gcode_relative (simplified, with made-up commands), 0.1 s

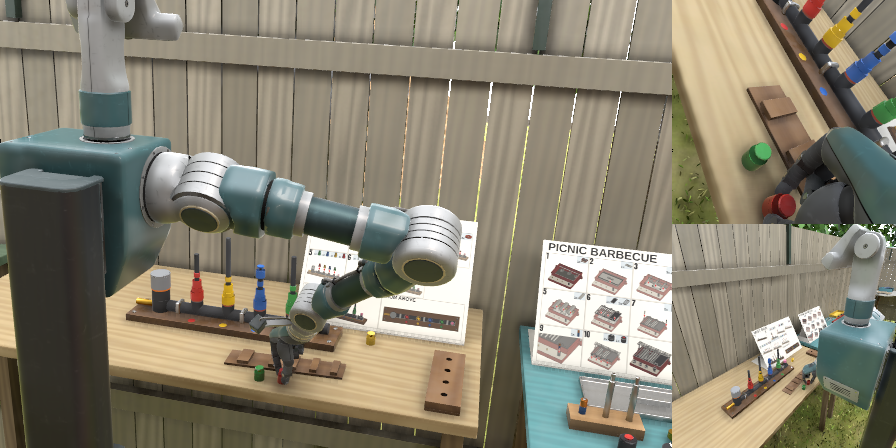R 316 -217 21, 0 0 -100, 78 62 0, 6, tips 15 31 124, 15 61 125, 6 43 69, -10 40 61, -21 39 55. Base. Camera -869 -568 745, 93 20 -30, 22 -97 5

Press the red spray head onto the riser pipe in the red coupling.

G91 G1 X0.2 Y0.8 Z7.0 A0.0 B0.0 C0.0 S0.0
M100 (middle) 0.0 0.0 -0.9
M100 (ring) 0.1 -0.2 -0.9
M100 (little) -0.4 0.1 -1.5
